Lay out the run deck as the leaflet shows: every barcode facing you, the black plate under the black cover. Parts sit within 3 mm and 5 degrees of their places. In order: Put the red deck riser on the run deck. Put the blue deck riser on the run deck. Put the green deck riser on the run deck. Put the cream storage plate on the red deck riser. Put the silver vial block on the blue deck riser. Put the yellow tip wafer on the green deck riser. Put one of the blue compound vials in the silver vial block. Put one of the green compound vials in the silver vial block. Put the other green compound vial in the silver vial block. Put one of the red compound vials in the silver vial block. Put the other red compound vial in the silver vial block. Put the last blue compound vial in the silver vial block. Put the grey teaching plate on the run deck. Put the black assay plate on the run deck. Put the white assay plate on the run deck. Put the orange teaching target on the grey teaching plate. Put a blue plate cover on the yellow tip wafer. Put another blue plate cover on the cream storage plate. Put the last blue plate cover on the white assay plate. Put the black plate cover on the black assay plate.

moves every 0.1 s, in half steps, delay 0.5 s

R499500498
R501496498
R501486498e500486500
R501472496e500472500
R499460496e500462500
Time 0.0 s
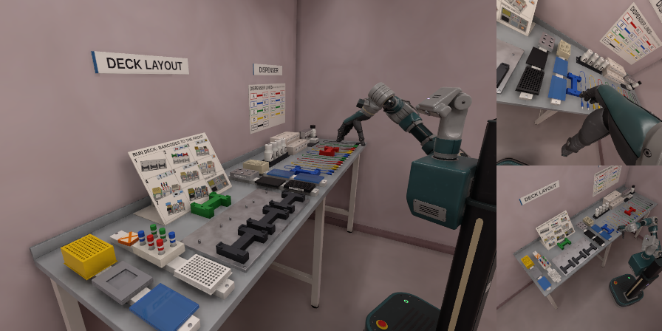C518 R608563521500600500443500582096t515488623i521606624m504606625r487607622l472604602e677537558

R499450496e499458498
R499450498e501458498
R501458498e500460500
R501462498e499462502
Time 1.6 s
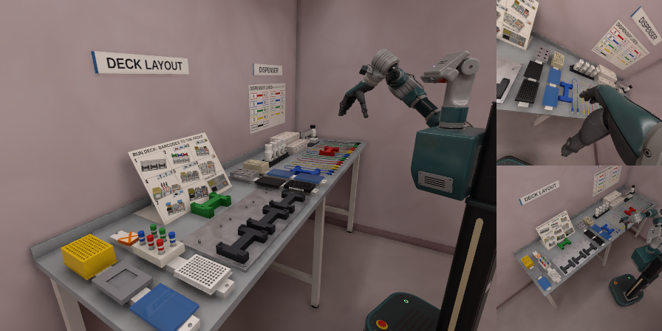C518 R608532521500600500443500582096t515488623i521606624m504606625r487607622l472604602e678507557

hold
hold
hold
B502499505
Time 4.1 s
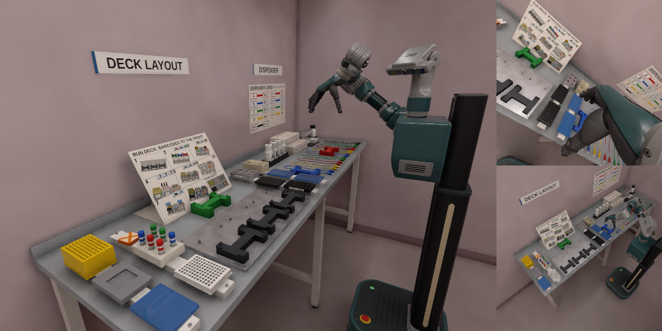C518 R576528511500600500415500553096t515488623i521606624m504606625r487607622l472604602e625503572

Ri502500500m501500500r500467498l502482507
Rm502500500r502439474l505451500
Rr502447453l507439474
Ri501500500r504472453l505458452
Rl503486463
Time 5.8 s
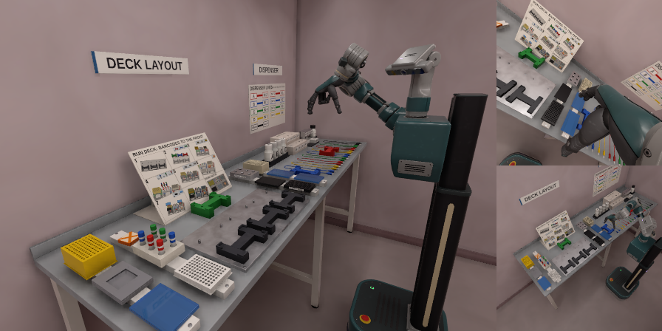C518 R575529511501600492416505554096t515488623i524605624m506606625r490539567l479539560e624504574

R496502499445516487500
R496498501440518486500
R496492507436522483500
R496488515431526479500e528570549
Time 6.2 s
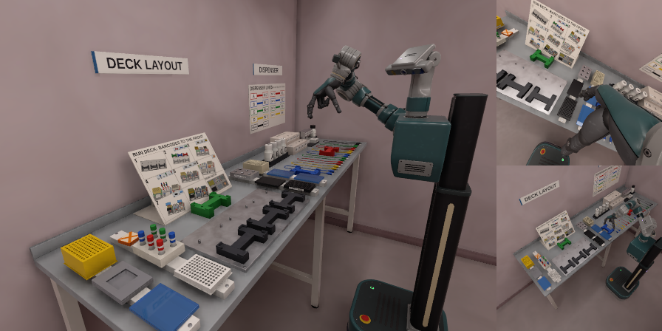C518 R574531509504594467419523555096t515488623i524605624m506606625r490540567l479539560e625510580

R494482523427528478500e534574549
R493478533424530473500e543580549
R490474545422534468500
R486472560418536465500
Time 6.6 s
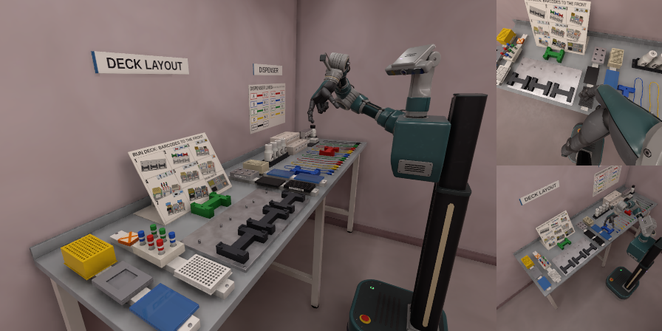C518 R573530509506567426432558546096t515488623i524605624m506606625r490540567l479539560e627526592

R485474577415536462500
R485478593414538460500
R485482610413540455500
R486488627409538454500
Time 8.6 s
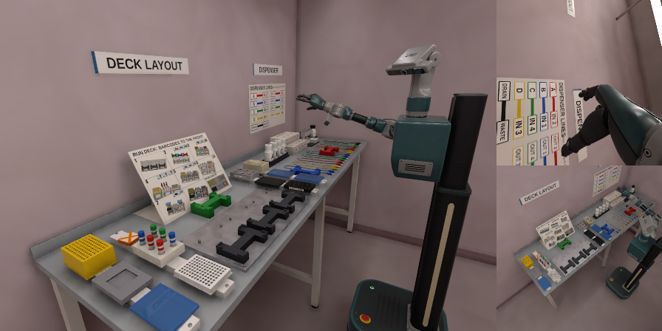C518 R590534676445514582436430469096t515488623i524605624m506606625r490540567l479539560e701570608

R488540499447492496500e465502505
R484536483448484494500e467492508
R487532474452480487500e471480509
R500528477460482479500e479468509
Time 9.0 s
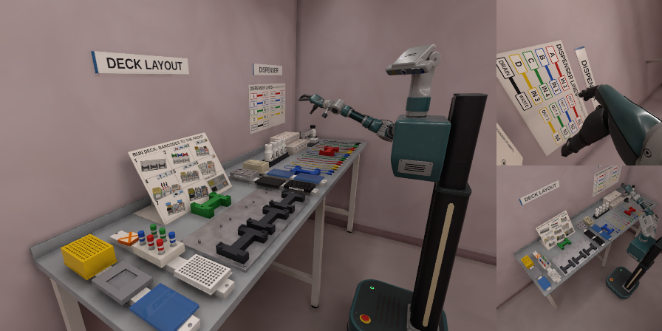C518 R595542691456547577438422512096t515488623i524605624m506606625r490540567l479539560e694572610

R522522489469490475500e489458509
R543518501476498473500e498456508
R554514507481502472500e503458505
R560512508482502474500e505460504
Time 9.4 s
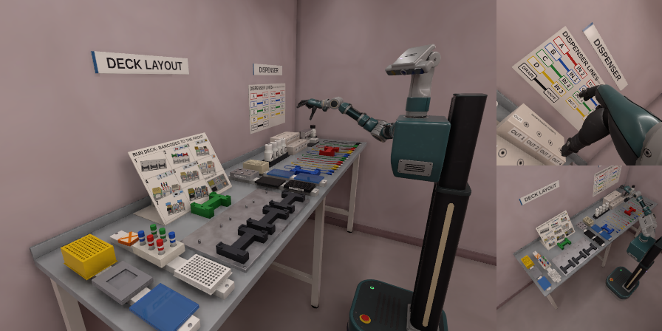C518 R592552688454575548431436533096t515488623i524605624m506606625r490540567l479539560e687570611

R564510507482504476500e508464500
R565508503483504479500e510466501
R564506501484504481500e510472501
R563504498484504483500
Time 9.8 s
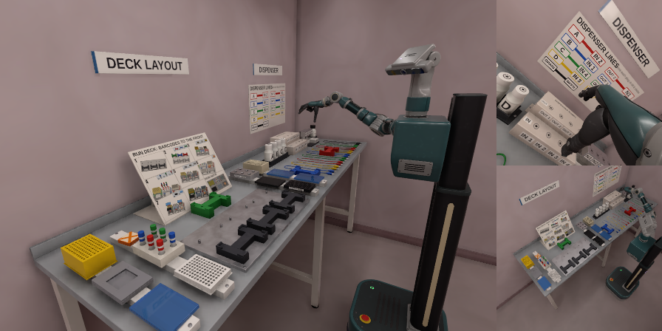C518 R600557687469590530419459541096t515488623i524605624m506606625r490540567l479539560e687561612

R559502497485504486500
R553502496487504488500
R550502493486504490500
R546502492488504491500
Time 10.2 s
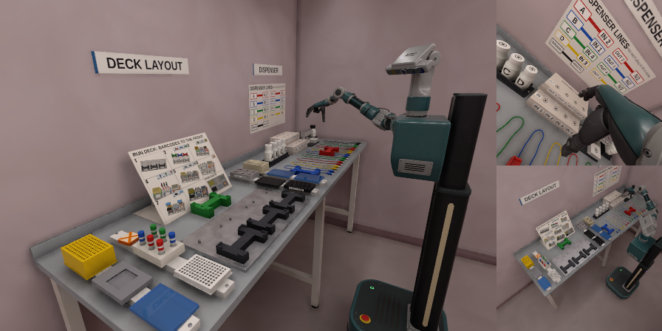C518 R613560688483597520415476547096t515488623i524605624m506606625r490540567l479539560e689556612

R539500494489502493500
R533500494491502494500
R525498492493502496500
R519498493497502497500e516478494
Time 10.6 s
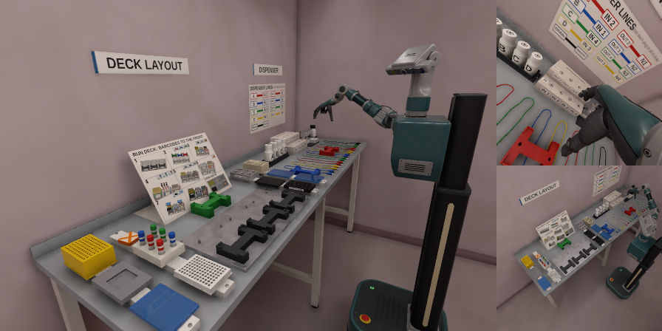C518 R627561688494600508415491552096t515488623i524605624m506606625r490540567l479539560e691552612

R514498495499500498500e516476494
R509498496e504484499
Re498496499
hold
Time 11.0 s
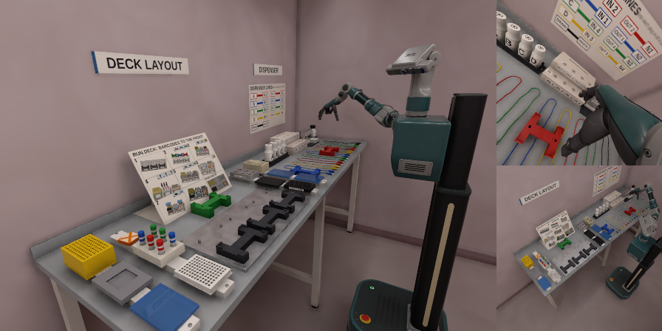C518 R635562687499600501416499554096t515488623i524605624m506606625r490540567l479539560e692551612

hold
hold
hold
hold
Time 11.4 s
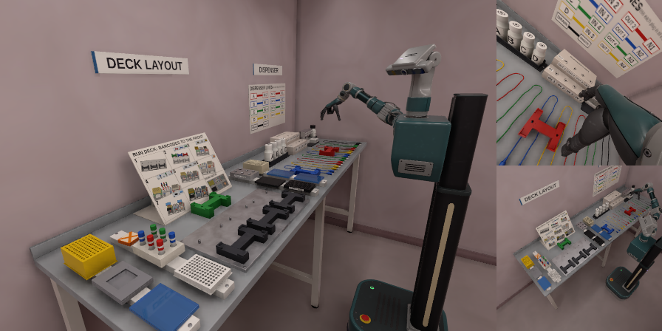C518 R637562687500600500416500554096t515488623i524605624m506606625r490540567l479539560e695547611

R502496492
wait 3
R499502496t500501500i500498501m500499500
R502508494t500504501i500495501m500498500r500500499
R504516495t500516504i499489503m500492501r500500497l500500498
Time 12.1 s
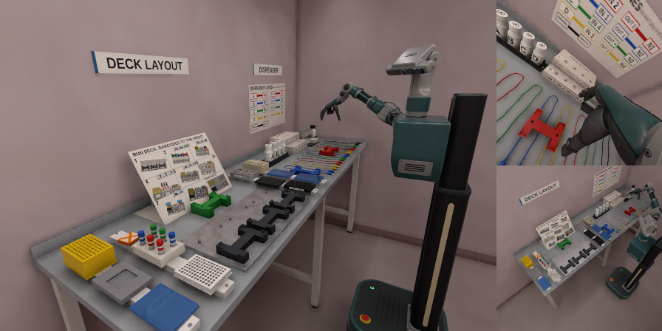C518 R637562687500600500416500554096t515488623i524605624m506606625r490540567l479539560e695547611

R504526495500502500500t500507501i500495500m500496500r500500499l500500499
R502544494t500509500i500493500m500492500r500500501l500500501
R504562495t500505499i501493499m500489500l500500501
R504580495499500502500t500507499i500491499m500489500
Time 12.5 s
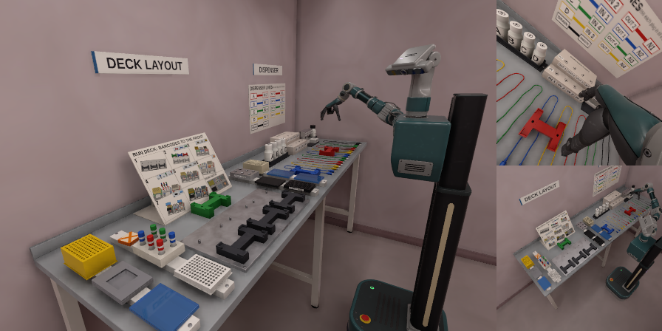C518 R637562686500600500416500554096t515489623i524603625m506605625r490540566l479539560e696548611

R504590495t500502500i500500499m500499500
R502592494t501516499i499494500m500493499r500500498l500500498
R500588494t500502500i500495500m500495500r500500499l501500500
R500582494t500502500
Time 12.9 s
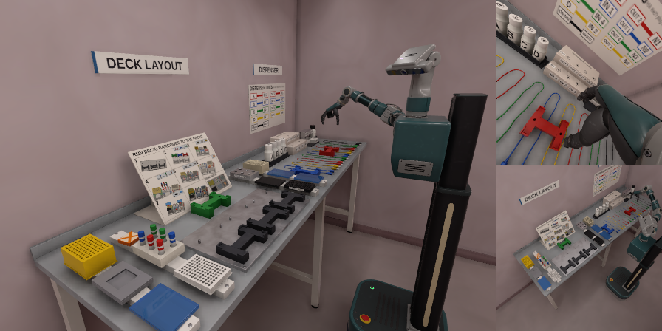C518 R637572686501600500416500554076t515502625i524592626m506595626r490540566l479539560e700551610

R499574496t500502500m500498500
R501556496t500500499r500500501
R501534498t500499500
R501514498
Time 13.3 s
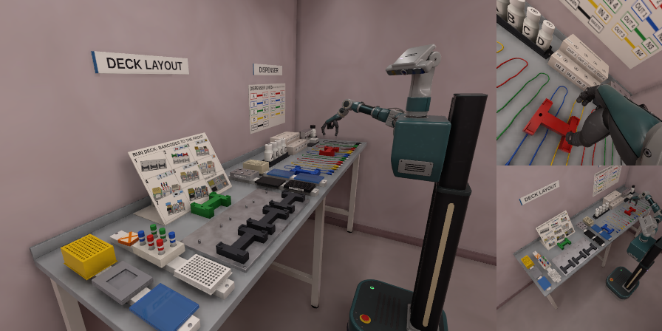C518 R637592685500600500416500554057t516513625i523585625m506586625r490540565l479539559e706555608

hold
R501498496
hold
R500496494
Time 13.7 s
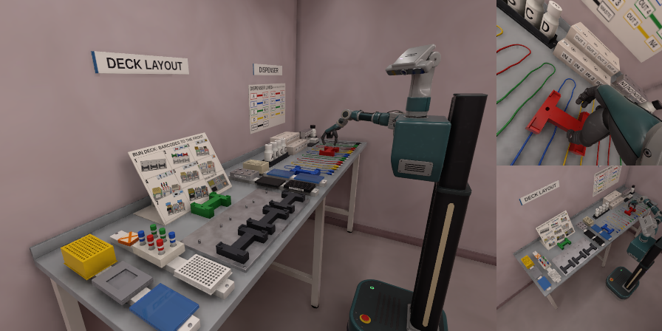C518 R637604685500600500416500554057t516512624i524583625m506584625r490540566l479539560e707557608

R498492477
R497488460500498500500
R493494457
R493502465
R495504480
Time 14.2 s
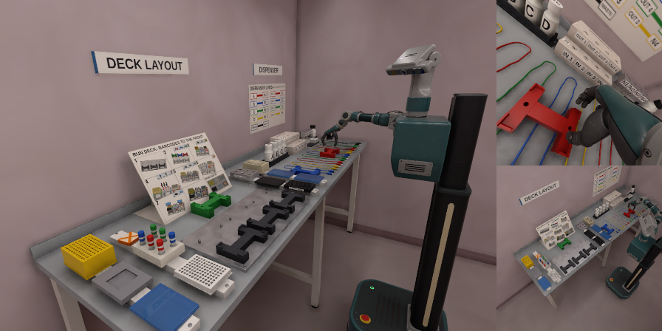C518 R637606685500600500416500554058t515510625i524583625m506584625r490540566l479539560e707557608

hold
hold
hold
R497510487500498500500
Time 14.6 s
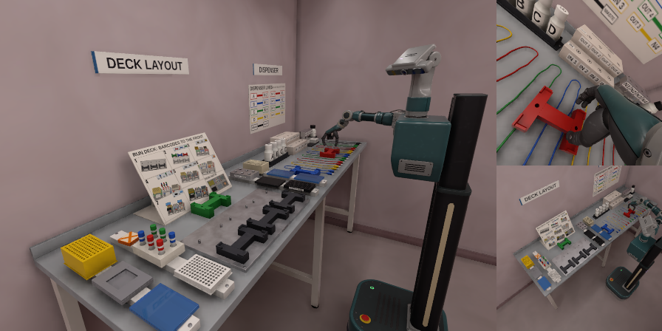C518 R636605678500600500416500554058t515510625i524583625m506584625r490540566l479539560e713555605

R496522478
R497534482
R499540489t500502500i500497500m501497500
R502538494t500508500i500491500m501492500
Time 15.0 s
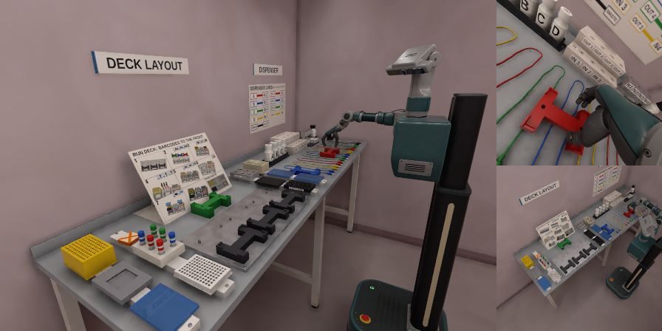C518 R636605677500600500416500554058t515510625i524583625m506584625r490540566l479539560e713555605

R501526496t500511500i500488500m500488500
R501514498t500511500i500488500m500488500
R501506498t500511500i500488500m500488500
Rt500510500i500495500m500495500
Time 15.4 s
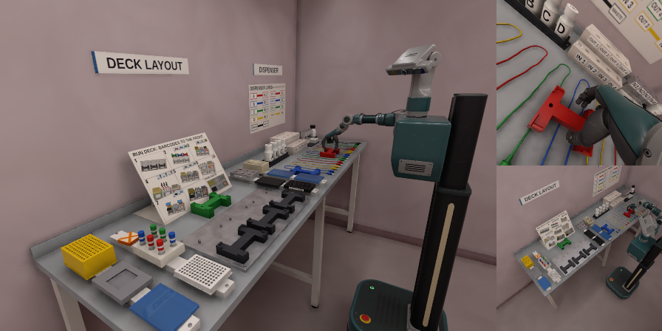C518 R635612674500600500415500553057t515511625i524583625m506583625r490540566l479539560e714556605

Rt500501500i500501500m500500499
Rt501512496i499493498m499494497r500500499l500500499
Rt502524492i498486496m499487495r500500497l500500497
Rt503532487i498481494m499483493
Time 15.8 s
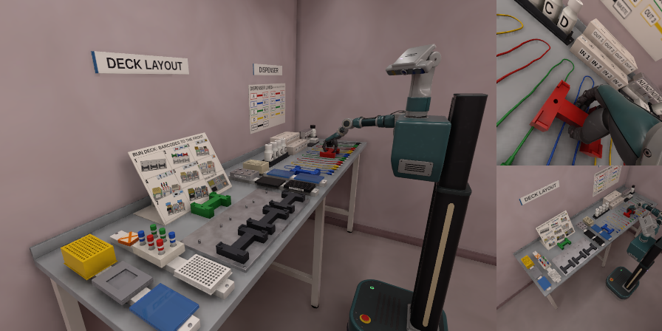C518 R635616674500600500415500553033t515522625i524570625m506570625r490540566l479539560e714556605

Rt503533487m500483494r500500497l501500497
Rt503533487i498481494m500483494r500500497
R499494498r500500497l501501498
R499482498t503532487i497482494r500500497l500500498
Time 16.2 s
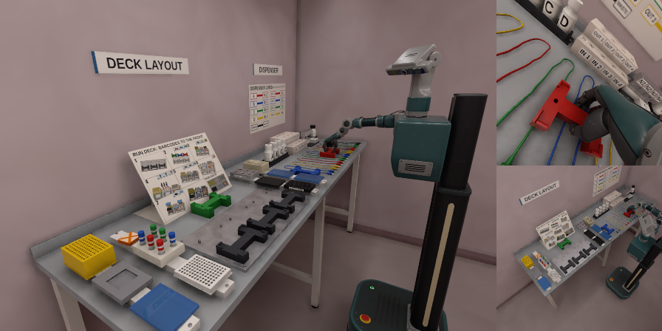C518 R635617674500600500415500553027t515526624i524568625m506568625r490540565l479539558e714556605

R499466498t503529489i497483495m498485494r500500497l500500498
R501444498t503527491i498485496m498486495l500500498
R501430496t502524492i498486496m499487495r500501498l500501498
R501438496t502523493i498487496m500488496
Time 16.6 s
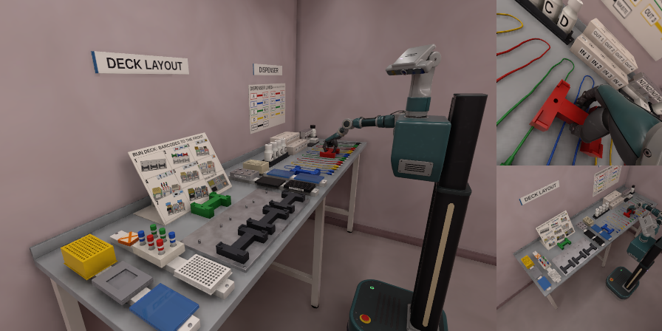C518 R635617674500600500415500553026t516526624i524567625m507567625r490540562l479539556e714556605

R501458496t501521493i498488496m500489496l500501499
R501478498t501520494m500490496r499501499l500501499
hold
Rt502522493m499489496r500501499l500501499
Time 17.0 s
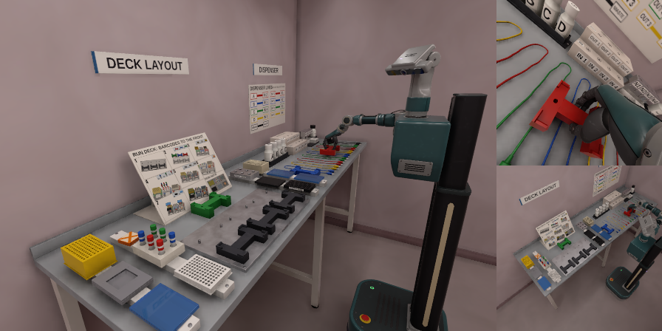C518 R635609674500600500415500553026t516526624i524567626m506567625r490540558l479540553e714556605

Rt502524493i499488497r500502499
R499492496t502526491i498486496m499488495
R501484496t502527491m500487495
R501478496
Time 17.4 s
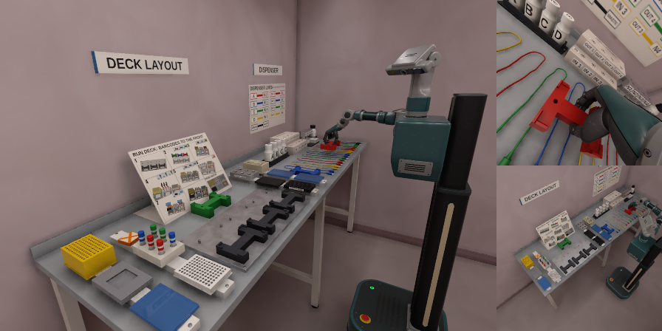C518 R635603674500600500415500553026t515525624i523567625m507567625r490541557l478541551e715555604

R501482496
hold
hold
Rt502526492m499488496
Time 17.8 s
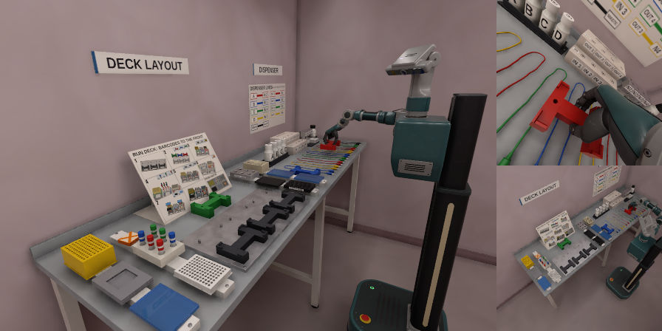C518 R635602674500600500415500553026t515525624i523567626m506567625r490543556l478542551e715555604

R501494496 B501505500
B504513500
Rt502524492i499487496m500489495 B507523499
B510531499
Rt501523493i499488496m500489496 B512539499
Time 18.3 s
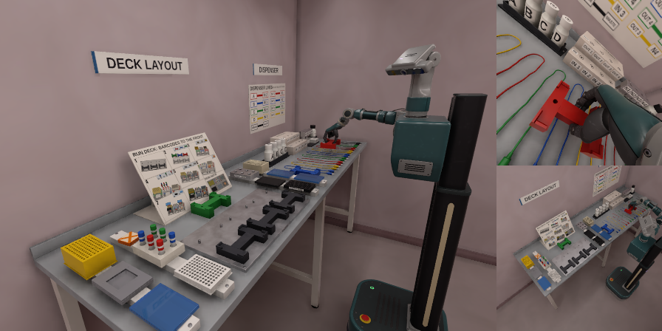C518 R635600674500600500415500553026t515525624i523567626m506567625r490543556l478542551e715554604

B514547499
B516553499
B518558499
B520561499
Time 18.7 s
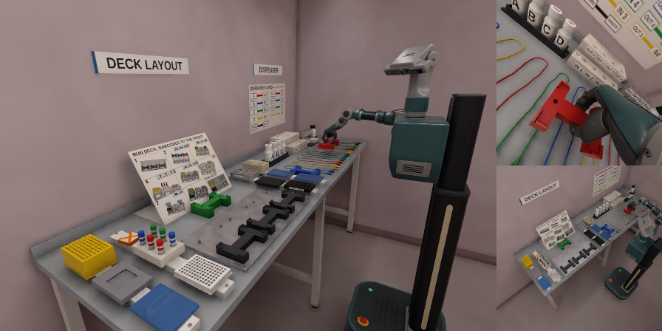C518 R629600668500600500415500553026t515525624i523567626m506567625r490543556l478542551e708554598

B520564498
B520565498
B520566498
B520564499
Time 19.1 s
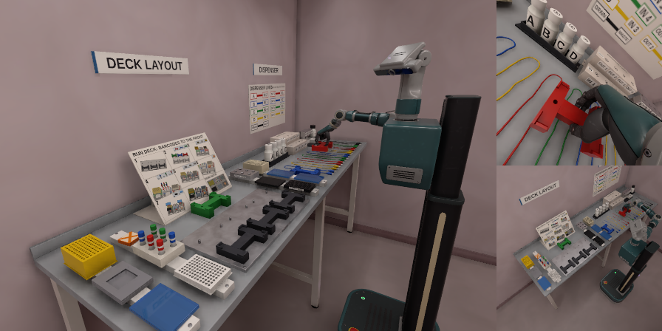C518 R614600655500600500415500553026t515525624i524566625m506567625r490543556l478542551e696554587

B519562499
B518558499
B517553498
B515547498
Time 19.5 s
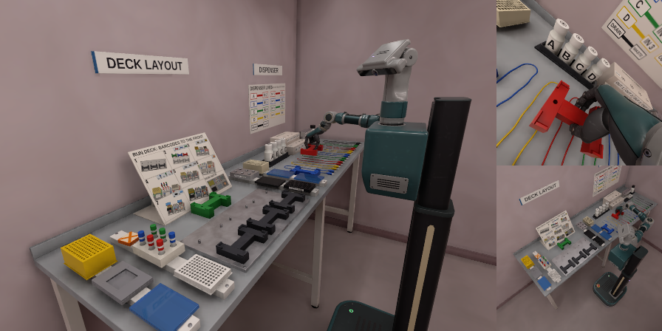C518 R593600637500600500416500554026t515525624i524566625m506567625r490543556l478542551e674554569

B513540499
B510532500
B507523500
B504514499
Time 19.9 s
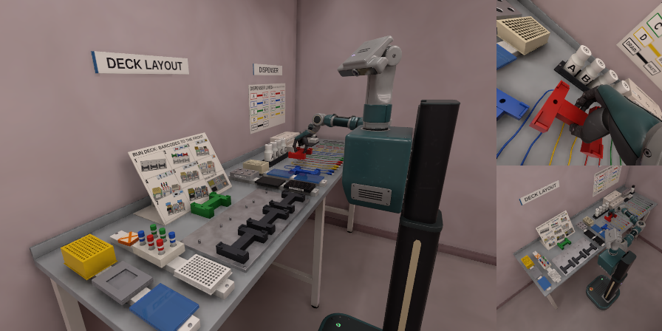C518 R570600617500600500416500554026t515525624i524566625m506567625r490543556l478542551e648554546

B502506499
hold
hold
hold
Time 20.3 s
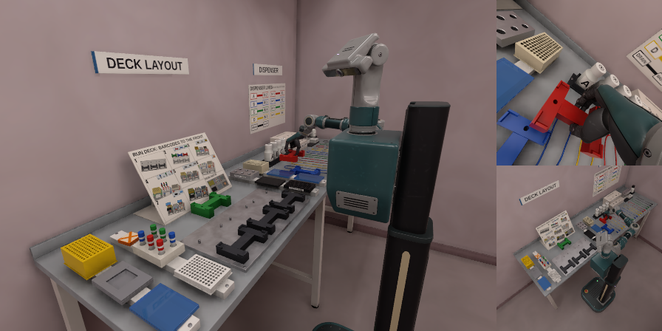C518 R559600608500600500416500554026t515525624i524566625m506567625r490543556l478542551e639554538

hold
R495478488500492500500
R491466479500484500500
R485464463500470500500
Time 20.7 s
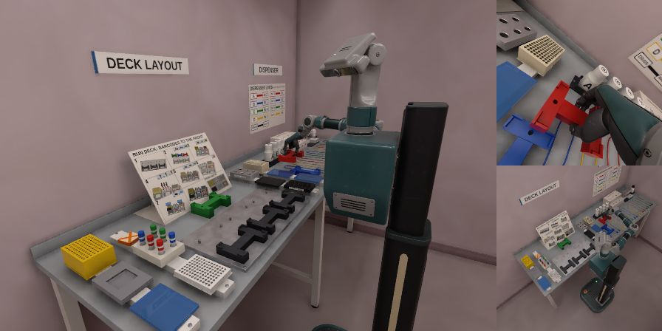C518 R558601607500600500416500555026t515525624i524566625m506567625r490543556l478542551e636554535

R477470446500456500500
R470478434499444502500
R466486426499440502500
R464490426500438500500
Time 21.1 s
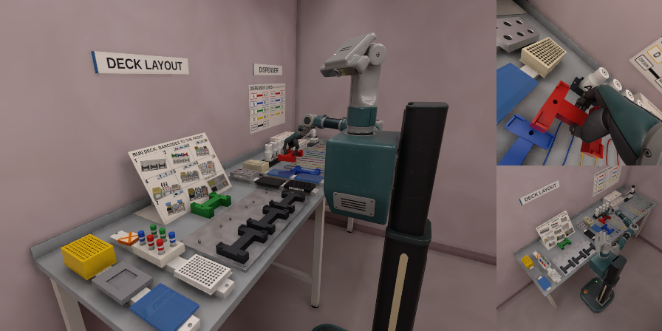C518 R557597605500600500413500550026t515525624i524566625m506567625r490543556l478542551e636554535

R464494426498436499500
R464498426498436499500
R467500425498438499500t503523493i498487496m500489495
R468502427498438499500
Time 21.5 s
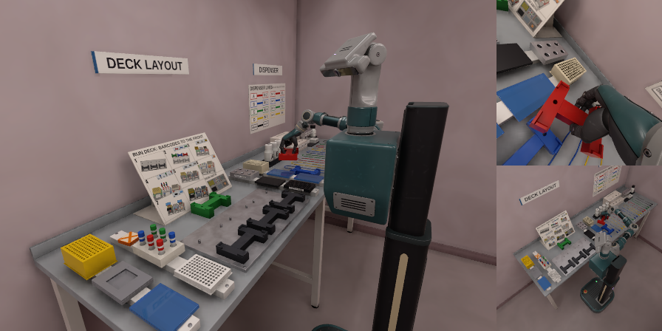C518 R552594594500600500402500519026t515525624i524566625m506567625r490543556l478542551e635554536

R466504428498438499500
R464504428498438499500
R464504426498438499500t502525492m499489496e448512515
R466504426498438499500e444512514
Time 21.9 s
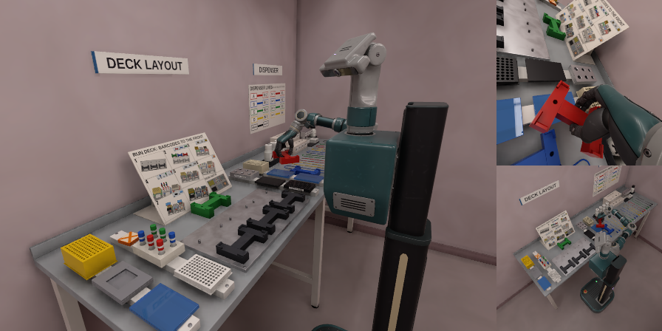C518 R544594578500600500404500472026t515525624i524566625m506567625r490543556l478542551e630556538

R466504426498438499500e441512513
R464504426500438500500
R464504426500438500500
R464506426499438498500
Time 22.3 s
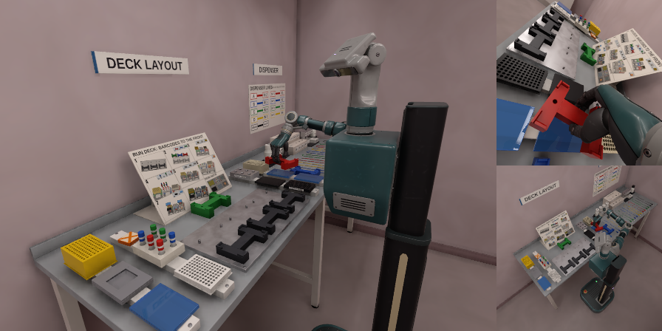C518 R536596561501600499432500427026t516525624i523566625m506566625r490543556l478542551e619560542

R464506428499438498500
R464504426500438500500
R467502425500438500500e428500497
R469502425501438498500e428476497
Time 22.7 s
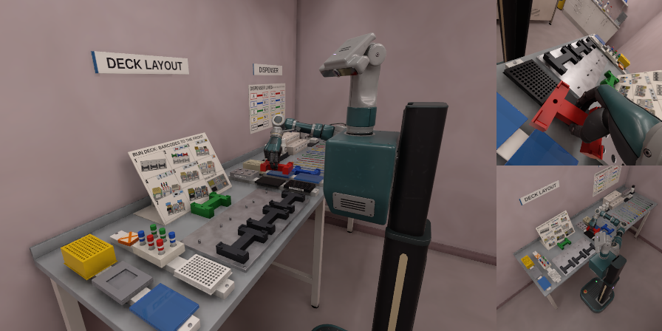C518 R528598545501600499473499404026t515525624i523567625m506567625r490543556l478542551e605563544

R469504425501438498500e427464495
R469506425501438498500e424462490
R468508427500440500500e421458485
R468510429500442500500e420456480
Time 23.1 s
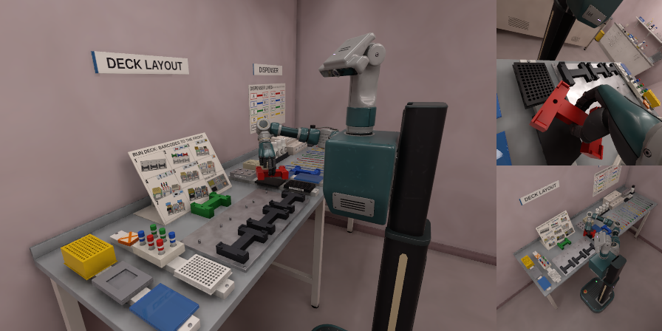C518 R521600532502600499514499401026t515525624i523567625m506567625r490543556l478542551e593566544

R470512436500446500500
R478510452500460500500
R488510470500474500500
R496504484500488500500
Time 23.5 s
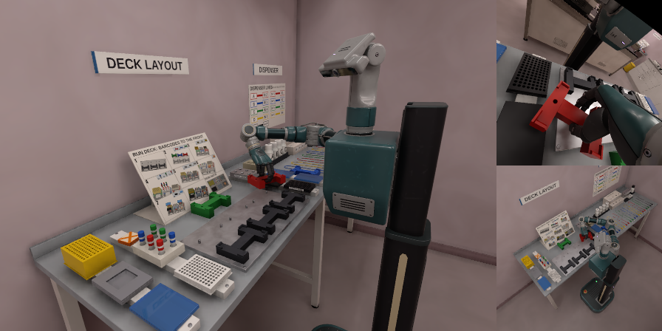C518 R514602514503600501562499422026t515525624i523566625m506567625r490543556l478542551e573557541

Rt501525492
hold
hold
hold
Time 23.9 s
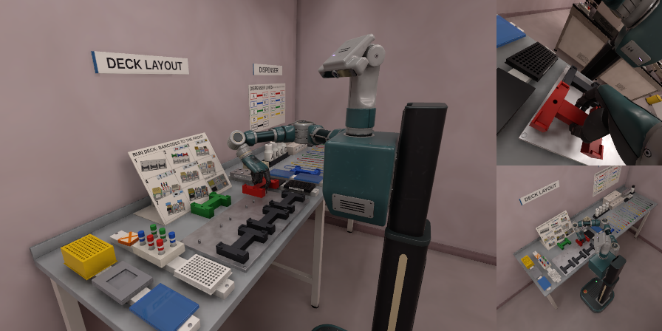C518 R509605504503600502582499443026t515525624i523566625m506567625r490543556l478542551e562555538

hold
R500496500
hold
hold
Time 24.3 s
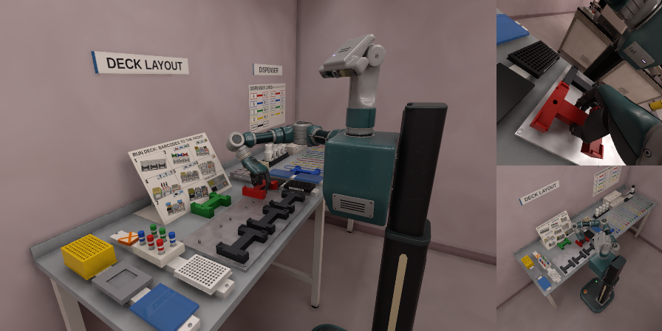C518 R508606503503600502584499446026t515525624i523566625m506567625r490543556l478542551e560556537

hold
R499504496502500499500
R495512495505500497500e489494495
R497516495e487492494
R499514496e494490498
R502512499500502500500e498494499
R502508499e496492499
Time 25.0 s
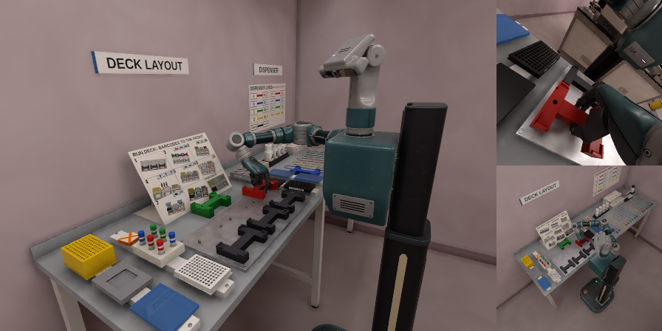C518 R508606504503600502584499446026t515525624i523566625m506567625r490543556l478542551e559556537

R500508500
R500508500
R501506498
R501502498
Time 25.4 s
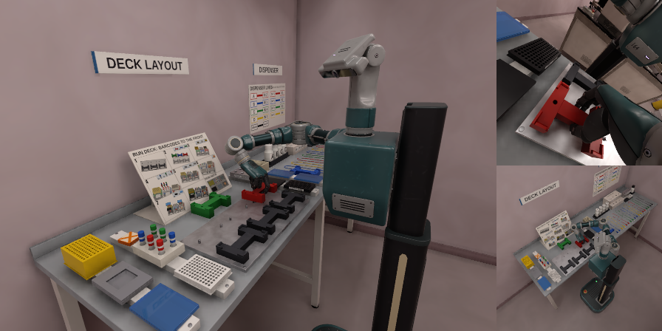C518 R508610503504600504584499446026t514525624i523566625m506567625r490543556l478542551e558555536

R500500500
hold
hold
R500502500t501512497i500493498m500494498
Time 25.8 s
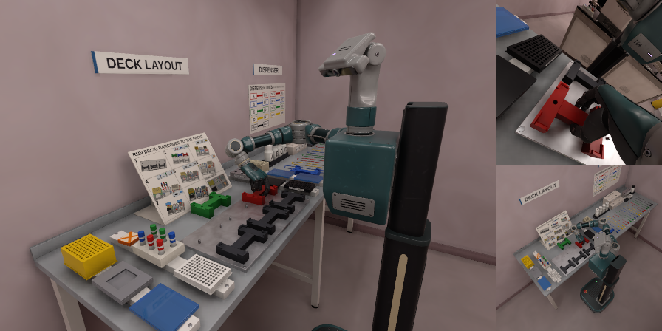C518 R508613503504600504584498445026t514525624i523567625m506567625r490543556l478542551e558554536

Rt500499500i500499500m500499500
R500500500i500501500m500501500
R500498500t500499500i500501500m500501500
R501488498t500498500i500502500m500502500
R502476499t500497500i500502500m500502500
R512470508500506500500t500492500i500508500m500508500r500498503l500499503
R525472523500514500500t501498500i500503500m500502500r500497503
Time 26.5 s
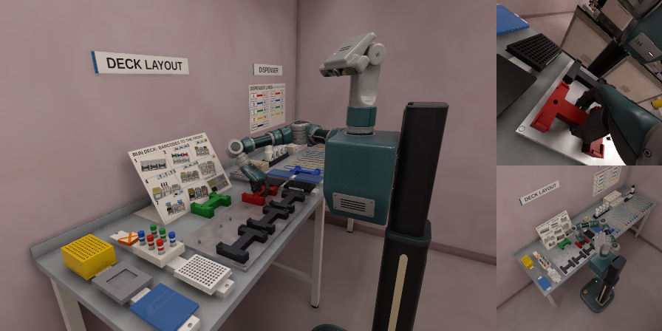C518 R508613503504600504584498445029t514524624i523568626m506568626r490543556l478542551e558554536

R545474549500528500500t501495500i500506500m500506500r500498506l501498506
R562476571499542502500t501499500i500502500m500502500l500499503
R578482588499552502500t500493500i500507500m500507500l500500503
R588486597499558502500t500498500i500501500m500501500r500500502l500500502e627478520
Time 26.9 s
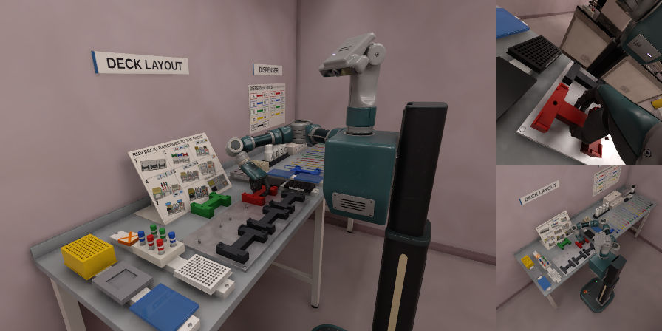C518 R508611504504600504584499445033t514522624i523570626m506571626r490543556l478542551e558553536

R589492601499560502500t500495500i500504500m500504500r500500502e625482511
R587494600499560502500t500498500i500501500m500501500r500500502e618498501
R585498600500560500500t500497500i500503500m500503500r500500502l501500501
R585500598501558502500
